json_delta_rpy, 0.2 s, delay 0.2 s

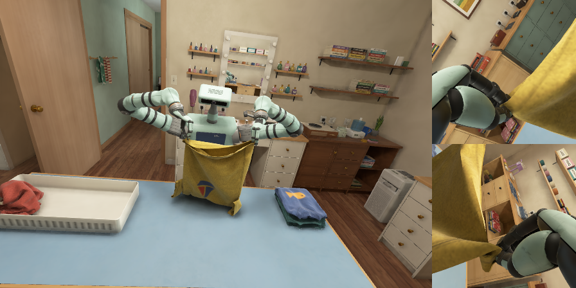R 482 -145 1184, 38 0 -93, 59 77 24, 0, tips 10 42 101, 17 47 105, 4 42 102. L 492 164 1184, 25 0 -97, -91 34 -23, 0, tips 10 -44 101, 18 -44 105, 4 -43 104. Base. Camera 1271 -110 1514, -91 12 -41, 8 99 11

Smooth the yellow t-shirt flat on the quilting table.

{"right": {"position": {"x": -18.6, "y": 0.2, "z": 17.8}, "rotation": {"roll": 0.0, "pitch": -1.3, "yaw": 0.0}}, "left": {"position": {"x": -18.4, "y": -0.5, "z": 17.6}, "rotation": {"roll": 0.1, "pitch": -0.5, "yaw": -0.2}}}
